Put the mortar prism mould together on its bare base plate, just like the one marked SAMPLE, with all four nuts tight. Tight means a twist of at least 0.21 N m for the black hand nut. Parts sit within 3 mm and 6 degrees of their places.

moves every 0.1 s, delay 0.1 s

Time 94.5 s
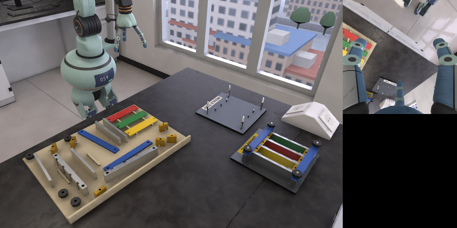C535 R448616564500600500563500577142t500418647i571541647m429541647e393520621

hold
R500496500
R501488499e500490500
R501480499499500499500e500480500
R502477498e500474499
R502483498e502476497
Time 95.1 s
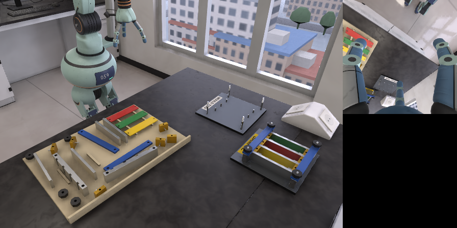C535 R448609564501600499563500578142t500418647i571541647m429541647e392516621

R499489500501500501500e503482497
R497497502
R498502502
hold
hold
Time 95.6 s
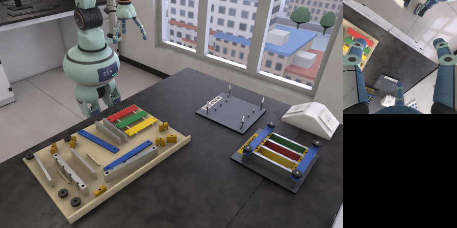C535 R448606564499600500563500577142t500418647i571541647m429541647e393508620

hold
B501501500
B507504499
B518510497
B530517495
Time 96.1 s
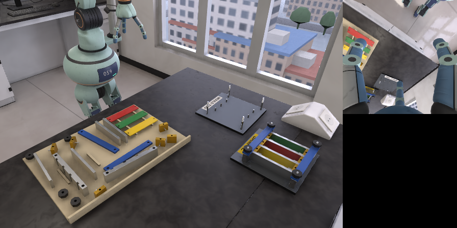C535 R449605564500600500563500577142t500418647i571541647m429541647e394508621

B539523494
B547528493
B551530492
B553531492
R500500500 B551530492
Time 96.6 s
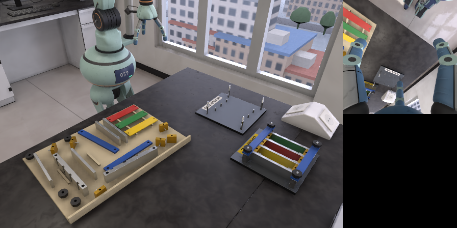C535 R476606558500600500565500576142t500418647i571541647m429541647e419508617

B548528493
B541524494
B533519495
B522513496
B510506498
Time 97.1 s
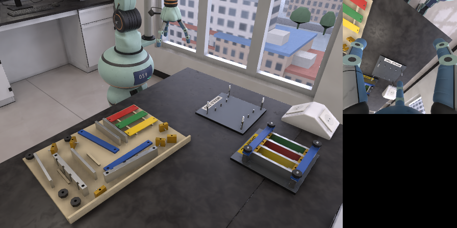C535 R501606552499600500567500574142t500418647i571541647m429541647e447508611

hold
hold
hold
hold
hold
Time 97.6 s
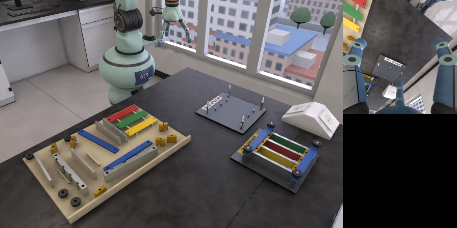C535 R501606551500600500567500574142t500418647i571541647m429541647e450508611

hold
hold
hold
hold
hold
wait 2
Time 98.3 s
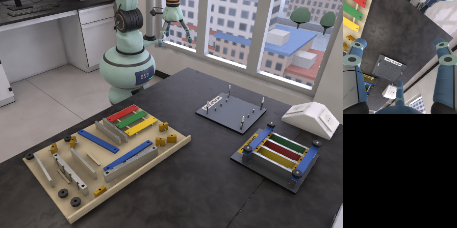C535 R502606551500600500567500574142t500418647i571541647m429541647e450508611

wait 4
R496496495500504500500t500508500i493496500m507496500
R492493488500509500500t500512500i490494500m510494500
R485493480500515500500t500511500i490495500m510495500
R479495472500521500500t500508499i491495499m509495499
R475497466500526500500t500506500i491495500m509495500
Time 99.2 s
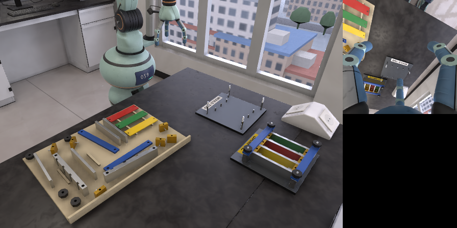C535 R497603545500600500579500561123t500430647i560535647m440535647e450508610

R473499462500528500500t500505500i491494500m509494500
R472500461500529501500t500506500i490494500m510494500
R472500461499530501500t500507500i490494500m510494500
R471501461499530501500t500508500i490494500m510494500
R472504462499529501500t500508500i490494498m510494498
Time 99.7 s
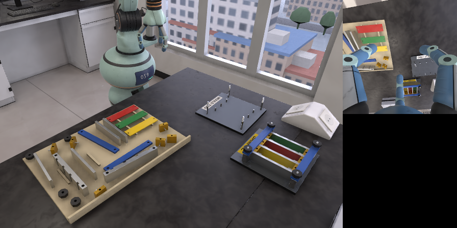C535 R482602524500600501599499511094t500440647i546526647m454526647e453510601

R473511463499528501500t500508500i490494494m510494494
R474518464500527500500t500508500i494497497m506497497
R476526467500525500500t500508500i495498495m505498495
R479532471499521501500t500512495
R482536475499519501500t500505498i498498499m503499499
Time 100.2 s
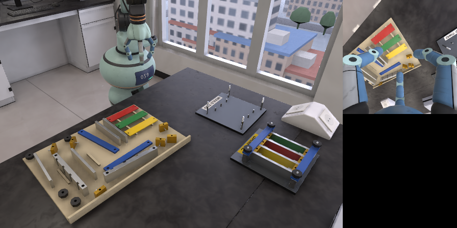C535 R468612505500600501592500461067t500453647i534520641m466520641e454514584

R485539479499517500500t500509499i489493495m511494495
R487542482499514500500t500503496i500500499m500500499
R488544484499512500500t500507498i495497498m505497498
R490545486499511500500t500499498i506503502m494503502
R492546489499509501500t500499498
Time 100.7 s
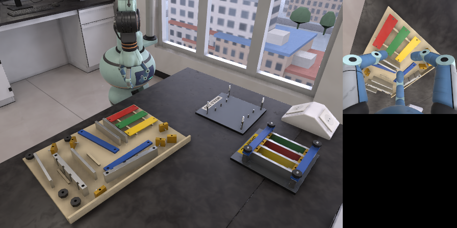C535 R460634494500600501577500437052t500464642i528516638m472517638e454523567

R494546491499506501500
R495546493499505500500m498501500
R497543496500504500500
R498539498500502500500
R499530499499501500500
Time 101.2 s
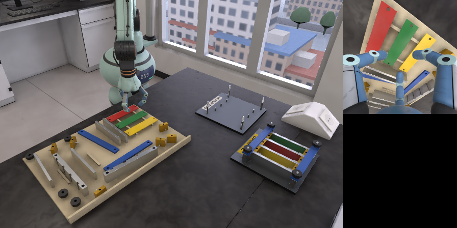C535 R457659490500600501570501429060t500462640i533518640m467519640e454534552

R499520500
R500509500
R500503500
hold
hold
R501508500
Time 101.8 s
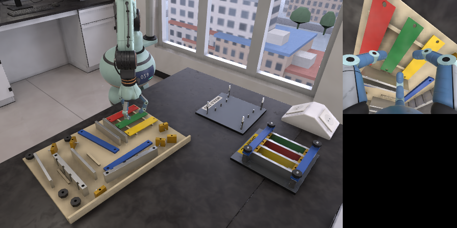C535 R457666490500600500570500428060t500462640i533518640m467519640e454539547

R502517500
R501518500
R500515500
R500511500
R500508501t500502498i498499497m502499497
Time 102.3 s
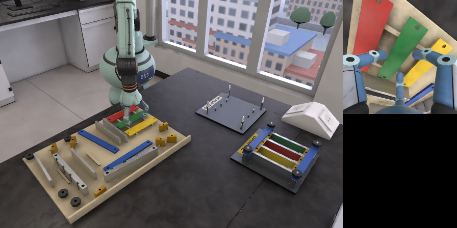C535 R457674490500600500570500428060t500462640i533518640m467519640e455543544

R500505500t500502499i498499499m502498499
R500504500t500504499i495498499m505497499
R500503500t500505498i495497499m505497499
R500503500i495497499m505497499
hold
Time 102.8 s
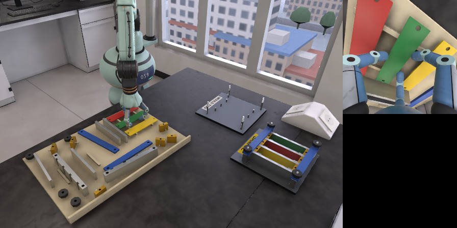C535 R457676490500600500570500428052t500465638i529517638m471517638e455545542

Ri497497499m503497499
hold
Rt500504498i498497498m502497498
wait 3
R500499500
R500498500
R500497500
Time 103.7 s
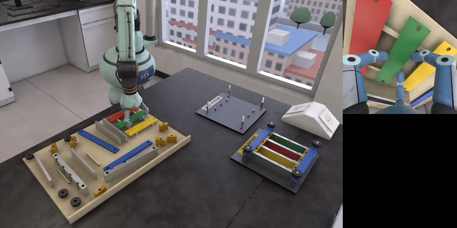C535 R457677490500600500570500428050t500465637i527517637m473517637e455545542

R500496500
R500495500
R500494500
R500492500
R500491500
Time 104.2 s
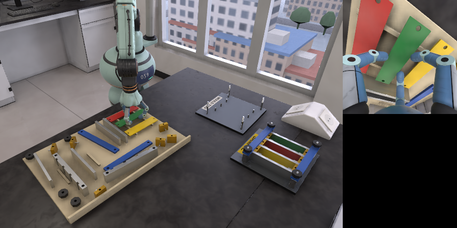C535 R457674490500600500570500428050t500465637i527517637m473517637e455544543

R500491500
R500492500
Rt500505498m501496499
hold
hold
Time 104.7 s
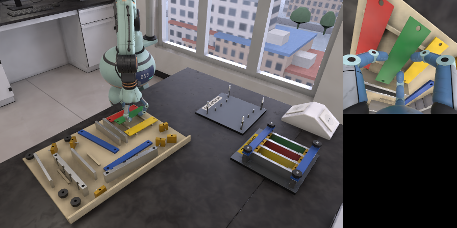C535 R457670490500600500570500428050t500465637i527517637m472517637e455541545

R500492500t500504499i497498499m503498499
R502483500
R511476503500496500500
R522474505500492500500t500505498i497497498m503498498
R534477508500488500500
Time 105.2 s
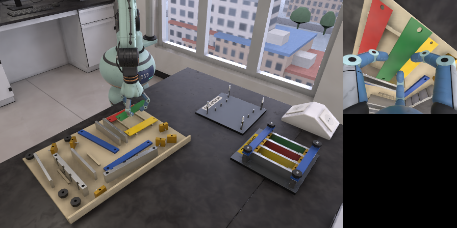C535 R461662491500600500573500431049t500465637i527518637m474516636e456538549

R543483510500484500500
R549489511501482500500
R551493512501481500500
R552497512500480499500
R551499512500481499500
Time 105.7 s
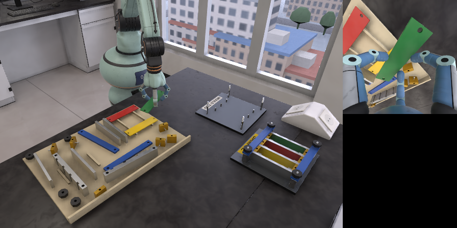C535 R485655496499600500591501458048t500466636i526518636m475516635e466533556

R551500511500481499500
R551500511500481499500
R551500512500481500500
R551500513500481500500
R551500512500481499500
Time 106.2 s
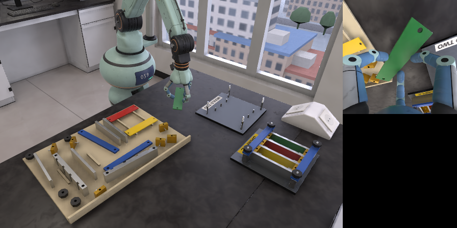C535 R514655503499600500600501493048t500466636i526517636m475517635e479536559

R551500511500481499500
R550500511500482499500
R550500512500482499500
R551500512500481499500
R552500512500480499500
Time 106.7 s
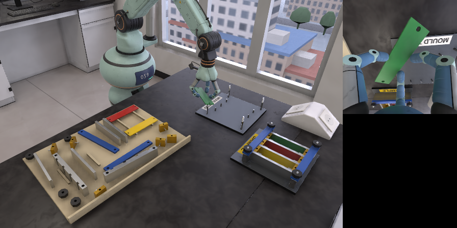C535 R542655509500600500596500529047t500466636i525517636m475517635e493543562

R551500512500481499500
R551500512500481499500
R550501512500482500500
R551502512500481499500t500504498i499497498m501497498
R549507511500482499500
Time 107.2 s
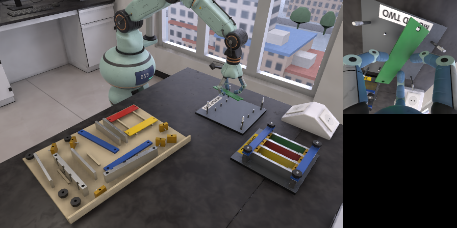C535 R570655515500600500579500561047t500466636i525517636m475517635e507555564

R544514510499484499500
R526526506499490499500
R508533502
R500530500
R499521499
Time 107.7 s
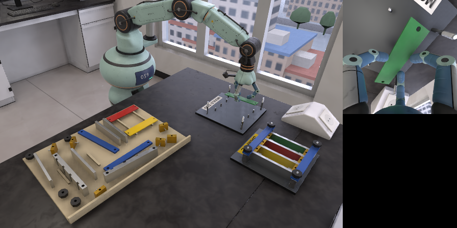C535 R585667519501600500566500575047t500466635i525517635m475517634e518573565

R499511499
hold
R500500500
hold
hold
R500500500502500499500
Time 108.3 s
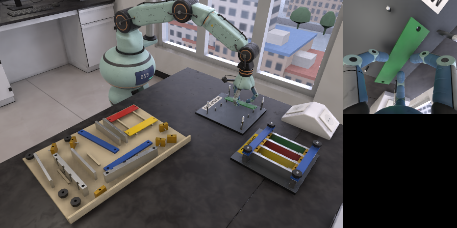C535 R584672518501600500566500575047t500466635i525517635m475517634e518576565

R500499500503500498500
R499500499503500498500
R499500499503500498500
R499500499504499498500
R500500499504499499500
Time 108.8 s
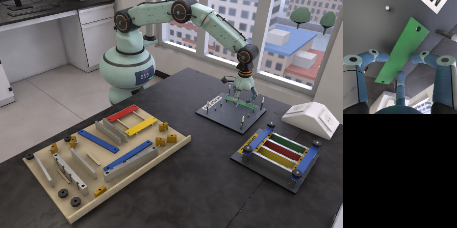C535 R584672518504600504566494575047t500466635i525517635m475517634e517576563

R500500499503500499500
R500500499503500498500
R499500500504500498500
R499500500504500498500
R499500499503500498500
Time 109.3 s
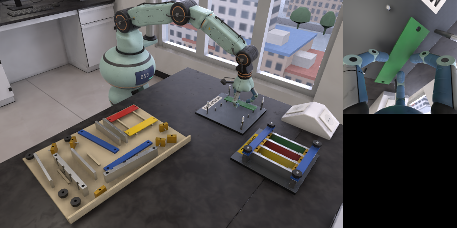C535 R584672518507599511565487575047t500466635i525517635m475517634e516578561

R500500499503499498500
R500501499
R500502500
R500503500
R500503500
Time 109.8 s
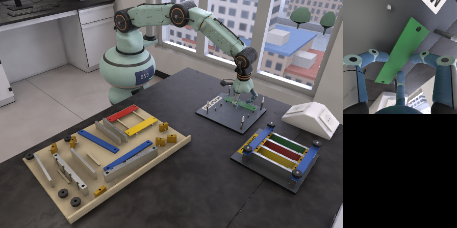C535 R584672518509598515564482575047t500466635i525517635m475517634e516579559

R500503500
R500503500
hold
hold
hold
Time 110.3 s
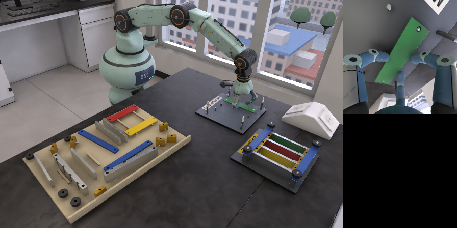C535 R584674518509598515564482575047t500466635i525517635m475517634e516580559

R500502500
R501504500500500499500
R501504500
R500503500
hold
hold
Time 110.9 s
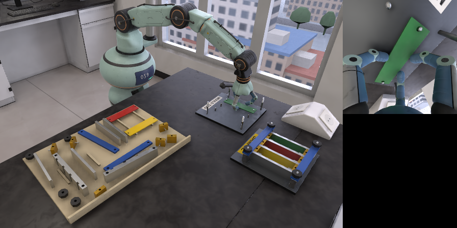C535 R584675518510598515564482575047t500466635i525517635m476517634e516581559

hold
Rt500502500i499498500m500499500
R500499500t500500499i501500500m501500500
R500498500t500498503i502501503m498501500
R500498500t500495505i504502506m496502500
R500498500t500496505
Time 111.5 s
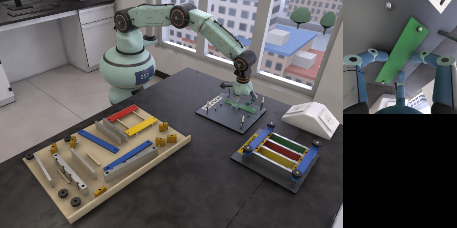C535 R585675518510598515564482575049t500464637i527518637m475517634e516581559

R500498500t500500501i501500500m493503505
Rt500500499i500499498
hold
R500499500t500500499i502500500m499499501
Ri503500500
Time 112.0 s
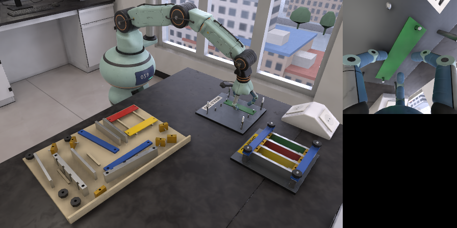C535 R584674518510598515564482575057t500463639i529518638m467521639e516580559

Rm501498499
hold
R500495500
R500486500
R500474500
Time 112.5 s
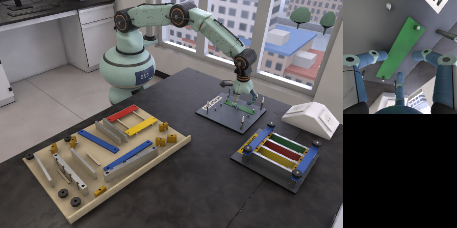C535 R584672518510598515564482575058t500463638i531518639m468519638e516580559

R500463500
R490461499500504500500
R472470497500510501500
R456482495499515501500
R448492493499517502500
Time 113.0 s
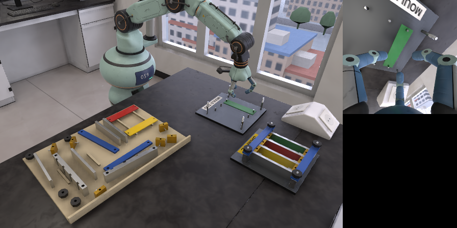C535 R576656517511598513571483568058t500463638i531518639m468519638e510564561

R447497494499518502500
R447499494499518502500
R447500494499518502500
R446500493499518503500
R446500493500519503500
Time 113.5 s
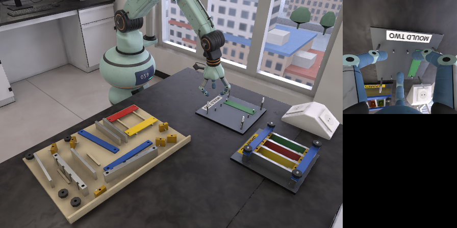C535 R547655514513599507591486540058t500463638i531518639m468519638e494544562

R447500494500518503500
R447500494499518503500
R447500494499518503500
R446500494500519503500
R446500493500519503500
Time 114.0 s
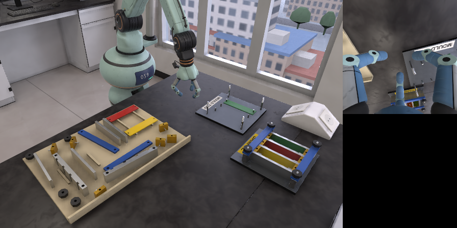C535 R517655511510599502599490506058t500463638i531518639m468519638e481533563

R447500493500518503500
R447500494500518503500
R446500494500519503500
R448500493501518502500
R447500493501518502500
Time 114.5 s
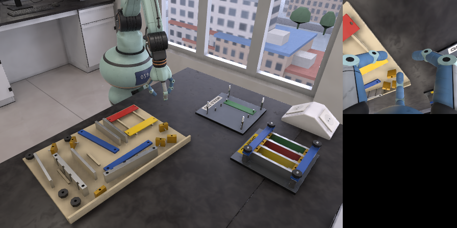C535 R488655507506600499595494470058t500463638i531518639m468519638e468528563

R447500493501518503500
R446502493501518503500
R448506494501518503500
R450512494501517503500
R456518494501515503500
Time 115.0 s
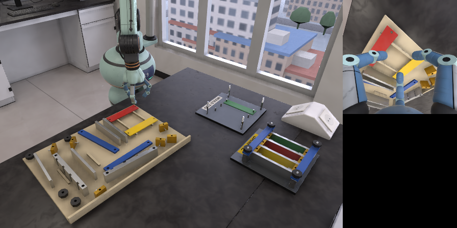C535 R459656504503600500580498440058t500463638i531518639m468519638e455527560

R466521496500512502500
R480520498500507501500
R491515499500503501500
hold
R500501500
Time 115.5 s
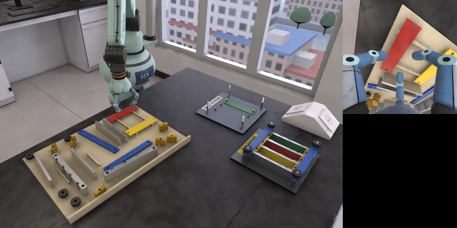C535 R446666502501600501570500428058t500463638i531518639m468519638e449533552

hold
hold
R500509500
R500518500
R500520500
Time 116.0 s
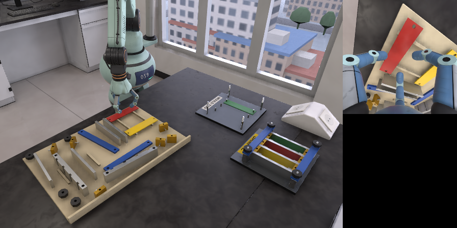C535 R446669502500600500570500428058t500463638i531518639m468519638e449534551

R500516500
R500511500
R500507500
R500505500
R501504500t500502498i497498495m503498495
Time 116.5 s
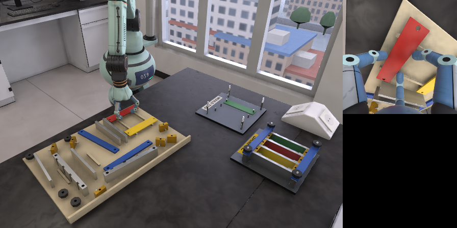C535 R446675502500600500570500428058t500463638i531518639m468519638e449539547

R501503500t500504497i499500500m501499500
R500502500t500504499i496498499m504497499
Rt500504499i495497500m505497500
R500501500
Rt500504498i496497498m504497498
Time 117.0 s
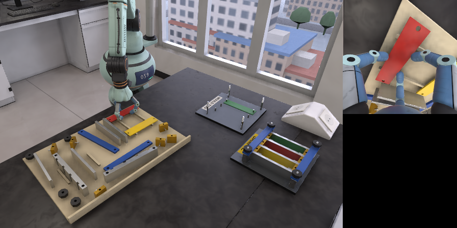C535 R446676502500600500570500428051t500465637i528517637m472517637e449540546

hold
Rt500505498i497497498m503497498
Rm503497498
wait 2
R500499500
R500498500
R500497500
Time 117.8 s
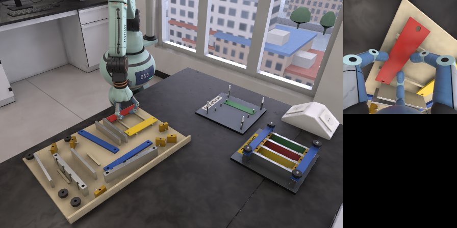C535 R446676502500600500570500428048t500466636i526516636m474516635e449540546

R500497500
R500495500
R500493500
R500492500
R500492500
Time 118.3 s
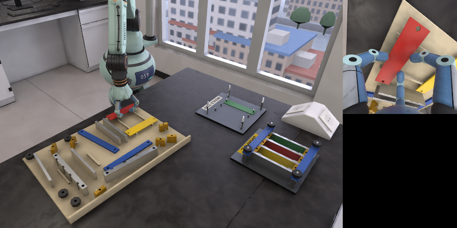C535 R446674502500600500570500428048t500466636i526516635m474516635e449538548

R499492500
R499492500
R500495500
hold
hold
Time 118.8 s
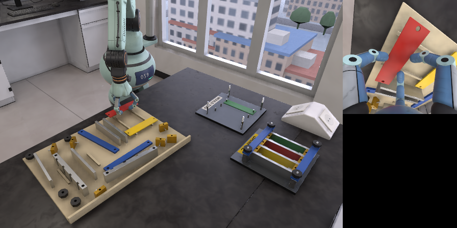C535 R446670502500600500570500428048t500466636i526516635m474516635e449536550

R500492500
R502483500
R511476501500496500500
R522475502500492500500
R535477502500488500500
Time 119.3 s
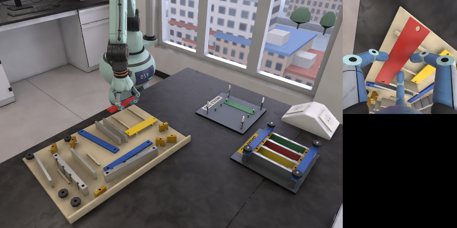C535 R449662502500600500573500431048t500466636i526516635m474516635e450532554

R545482502501484500500
R550488502501481499500
R552494502500481499500
R553498503500481499500
R552499503500481499500
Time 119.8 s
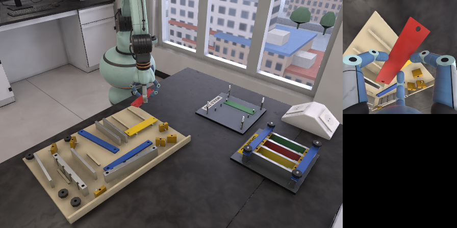C535 R474655503500600500590500457048t500466636i526516635m474516635e461528560

R553500503500481499500
R552500503500481499500
R553500503501481499500
R552500503501481499500
R552500503500481499500
